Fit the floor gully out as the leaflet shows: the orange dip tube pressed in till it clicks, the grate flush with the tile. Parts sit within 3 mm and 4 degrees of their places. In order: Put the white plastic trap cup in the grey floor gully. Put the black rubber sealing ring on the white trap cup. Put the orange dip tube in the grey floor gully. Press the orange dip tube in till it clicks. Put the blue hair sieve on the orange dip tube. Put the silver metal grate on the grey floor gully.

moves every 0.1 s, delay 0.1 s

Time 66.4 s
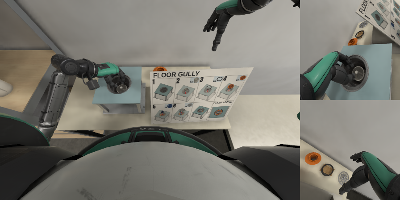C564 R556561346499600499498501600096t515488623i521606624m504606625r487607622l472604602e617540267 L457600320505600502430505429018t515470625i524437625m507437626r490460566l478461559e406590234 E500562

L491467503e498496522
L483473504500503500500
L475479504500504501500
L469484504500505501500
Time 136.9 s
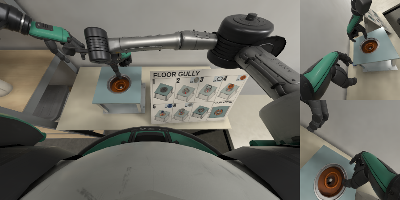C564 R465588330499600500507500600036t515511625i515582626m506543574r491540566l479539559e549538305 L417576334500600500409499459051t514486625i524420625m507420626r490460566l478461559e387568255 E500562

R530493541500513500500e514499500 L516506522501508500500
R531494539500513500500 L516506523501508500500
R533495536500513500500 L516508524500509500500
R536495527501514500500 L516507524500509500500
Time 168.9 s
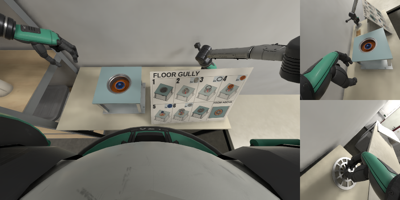C564 R588636363499600500598501518008t515536625i524558625m507559626r490540566l479539560e591539294 L411573326500600500414500449047t515484625i524422625m506422625r490460566l479461560e383567245 E500562

Ri500495500
Rt500506498i499498499m500496499
Rt502518494i498494497m499490496r500500497l501501498
Rt503525490i497491495m499487494
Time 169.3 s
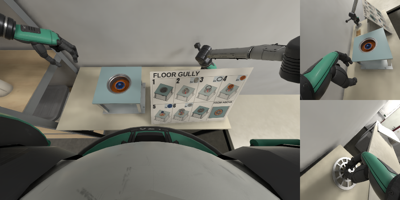C564 R588637363499600500598501518006t515536624i524555625m507560625r490540566l479539560e591539294 L411573326500600500414500449047t515484625i524422625m506422625r490460566l479461560e383567245 E500562

Rl501500497
Rt502522491i498491496r500500497l501500497
hold
Rr500500497l500500498
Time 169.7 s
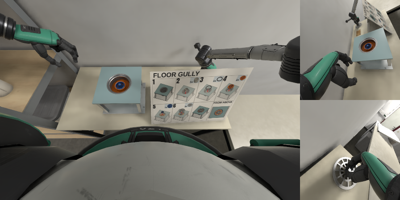C564 R588637363499600500598501518003t515538624i524555624m506559625r491540562l479539556e591539294 L411573326500600500414500449047t515484625i524422625m506422625r490460566l479461560e383567245 E500562

Rr499500497l500500498
hold
Ri498492497r500501497l500501498
hold
hold
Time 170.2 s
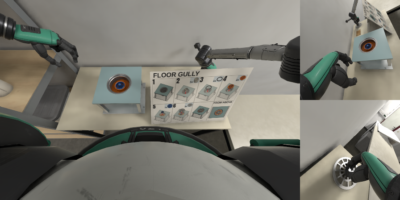C564 R588637363499600500598501518003t515538624i524554624m506559625r490541558l479540553e591539294 L411573326500600500414500449047t515484625i524422625m506422625r490460566l479461560e383567245 E500562

Ri498493497r499501498l500501498
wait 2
R500497500r500502499l500501499
R500496500
R500494500
R500494500
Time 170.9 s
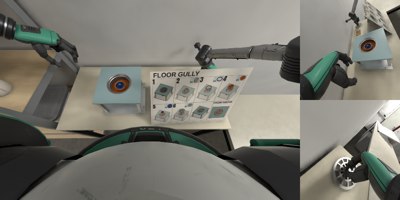C564 R588636363499600500598501518003t515539624i524554624m506559625r490543556l478542551e591539294 L411573326500600500414500449047t515484625i524422625m506422625r490460566l479461560e383567245 E500562

R500493500
R500493499t502522490i498492497m499486493
R500492499t502525488i498490496m499485492
R500492500t503528486i497489495m500483491
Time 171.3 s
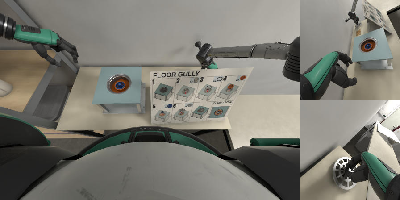C564 R588634363499600500598501518003t515539624i523554624m506559625r490543556l478542551e592538294 L411573326500600500414500449047t515484625i524422625m506422625r490460566l479461560e383567245 E500562

R499493500t502528486i497489495m501482491
R499495500m500480490
R500496500i498492497m496477488
R501496500t507527487i500497499m495475487
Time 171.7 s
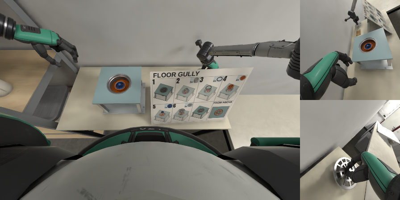C564 R588632363499600500598501518000t512541623i522548622m510563627r490543556l478542551e593536294 L411573326500600500414500449047t515484625i524422625m506422625r490460566l479461560e383567245 E500562

Rt505524489i499495498
hold
hold
hold
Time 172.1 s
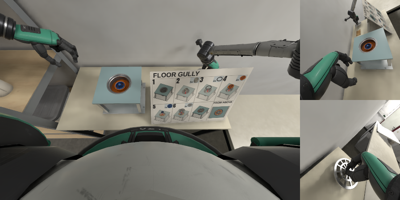C564 R588631363499600500598501518000t514542623i522548622m505562627r490543556l478542551e593536293 L411573326500600500414500449047t515484625i524422625m506422625r490460566l479461560e383567245 E500562

R499500500t503523489i499495497m499480489
R499501500t503521491i500496498m500481490
R499503500t504519492i500497499m501482491
R500503500t503517493i500497499
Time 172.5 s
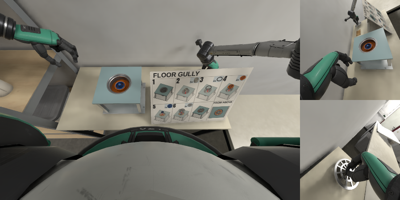C564 R588632363499600500598501518000t513542623i521547622m503561627r490543556l478542551e593536294 L411573326500600500414500449047t515484625i524422625m506422625r490460566l479461560e383567245 E500562

R500504499t503516493i499499499m498482491
R500504499m499480490
R500505499t503515494
R500504500m499481490
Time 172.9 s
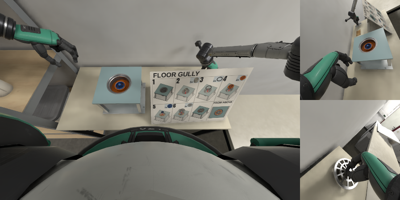C564 R588634363499600500598501518000t513541623i522547622m506562627r490543556l478542551e592538294 L411573326500600500414500449047t515484625i524422625m506422625r490460566l479461560e383567245 E500562

R500503500t504516494i500499500m496483491
Rt506517494i500501501m496481490
Rm499482491
hold
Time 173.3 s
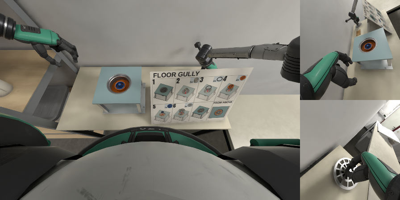C564 R588636363499600500598501518000t513539624i522547622m505561626r490543556l478542551e591539294 L411573326500600500414500449047t515484625i524422625m506422625r490460566l479461560e383567245 E500562

Rt503517493i500498499
Rt501516494
R500499500
R500500500t500508497i500499499m501492496
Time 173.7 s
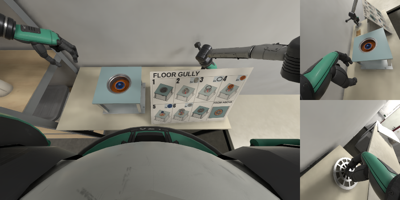C564 R588636363499600500598501518000t516540624i522548623m504560626r490543556l478542551e591539294 L411573326500600500414500449047t515484625i524422625m506422625r490460566l479461560e383567245 E500562

Rt500501500i499500500m500501500
Rt500499500i500501500
Rt500499500i500502500m499501500
Rt501498499i500502500m500501499
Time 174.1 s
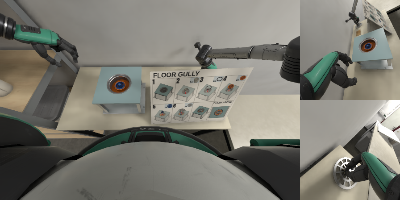C564 R588636363499600500598501518002t515538624i522549623m504563626r490543556l478542551e591539294 L411573326500600500414500449047t515484625i524422625m506422625r490460566l479461560e383567245 E500562

Rt501498499i500503500m500502499
Rt500492500i501512502m501506499r500498504l500498503
Rt500492501i501516503l500499503
Ri501517503m502502500r500498507l501498506
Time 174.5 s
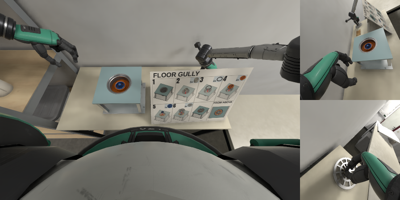C564 R588636363499600500598501518009t516535623i522553623m504565625r490543556l478542551e591539294 L411573326500600500414500449047t515484625i524422625m506422625r490460566l479461560e383567245 E500562

Rt500497500i501506501m501498500r500500504l501500504
Rm501497500r500500504l500500503
Ri500497500r500500502l500500502
Rr500500502
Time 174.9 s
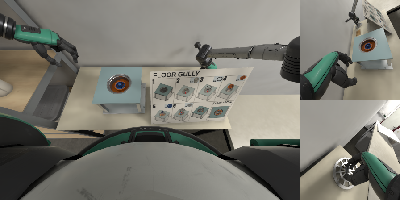C564 R588636363499600500598501518022t516529624i524567625m506567625r490541563l478540557e591539294 L411573326500600500414500449047t515484625i524422625m506422625r490460566l479461560e383567245 E500562

Rr500500502
Rl500500501
Rr500499501
R501500499r500499501
R502501498l501499501
R502502498
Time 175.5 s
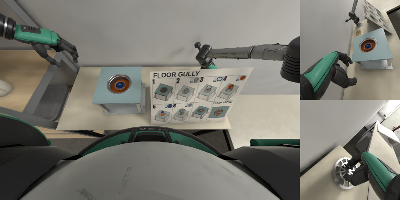C564 R589636363499600500598501518021t516529624i523565626m506566625r490540566l478540559e591539294 L411573326500600500414500449047t515484625i524422625m506422625r490460566l479461560e383567245 E500562

hold
hold
R500500500
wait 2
Rt500503500i498496500m498495500
hold
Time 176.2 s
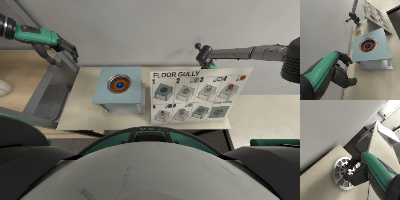C564 R589636363499600500598501518021t516529624i523565626m506566625r490540566l479539560e592539294 L411573326500600500414500449047t515484625i524422625m506422625r490460566l479461560e383567245 E500562

Ri498496500m498495500
Ri499497500
hold
hold
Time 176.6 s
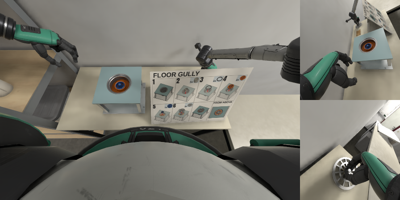C564 R589636363499600500598501518013t516532624i521560626m504560625r490540566l479539560e592539294 L411573326500600500414500449047t515484625i524422625m506422625r490460566l479461560e383567245 E500562

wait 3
Rt501512499
Rt502514497
Rt502515496
Rt503519492i500499499
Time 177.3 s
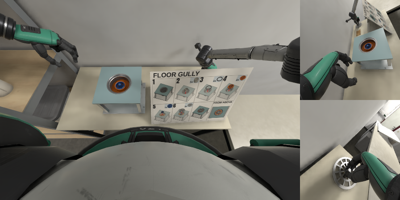C564 R589636363499600500598501518007t516539624i521561626m504561626r490540566l479539560e592539294 L411573326500600500414500449047t515484625i524422625m506422625r490460566l479461560e383567245 E500562

Rt502520491m501498499
Rt502520490m501495499
Rt501520489i499492497m501492497
Rt500519489m501492497
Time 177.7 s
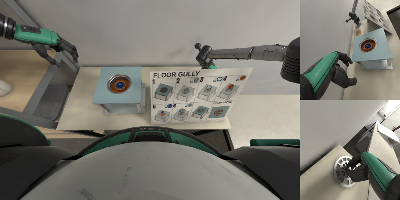C564 R589636363499600500598501518004t518545621i522564626m504563627r490540566l479539560e592539294 L411573326500600500414500449047t515484625i524422625m506422625r490460566l479461560e383567245 E500562

Rt498517491
R501500499
hold
hold
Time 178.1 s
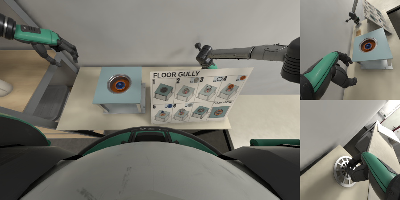C564 R589636363499600500598501518000t520549619i521564626m504564627r490540566l479539560e592539294 L411573326500600500414500449047t515484625i524422625m506422625r490460566l479461560e383567245 E500562

hold
Rt494489502i500504499m500505499
Rt495489502i499504500m500504499
Rt496488502i499504499m501504499
Rt498485502i500506500m500506500
Rt497486503i500505500m500504500
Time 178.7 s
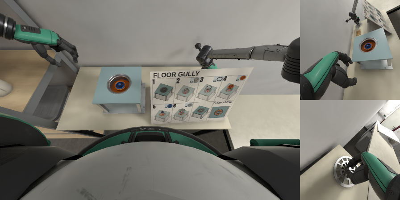C564 R589636363499600500598501518013t515540620i521568625m504568626r490540566l479539560e592539294 L411573326500600500414500449047t515484625i524422625m506422625r490460566l479461560e383567245 E500562

Rt496492503
Rt497498502
hold
hold
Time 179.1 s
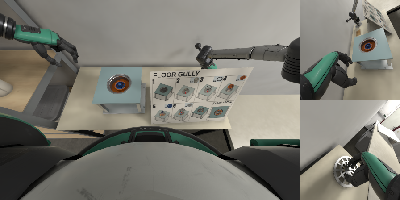C564 R589636363499600500598501518029t512528624i521572625m504572626r490540566l479539560e592539294 L411573326500600500414500449047t515484625i524422625m506422625r490460566l479461560e383567245 E500562

R500497500
R500495500
R501493500
R501492500m500500499
